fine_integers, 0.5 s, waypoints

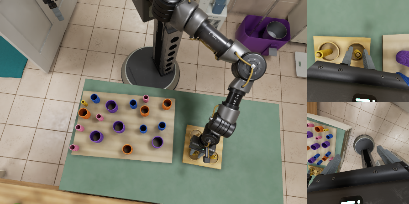R 453 60 427, 0 0 -100, 0 -100 0, 110. L 130 812 66, 28 28 -92, 71 -71 0, 30. Camera 363 748 1101, -14 -25 -96, -91 41 3
45308,6020,42745,31404,2,-7,11000,12989,81168,6623,-27150,-11228,-5509,2990

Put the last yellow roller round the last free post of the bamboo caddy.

45292,5952,42753,31412,-4,-6,11000,16603,77145,12518,-27966,-9762,-5602,3623
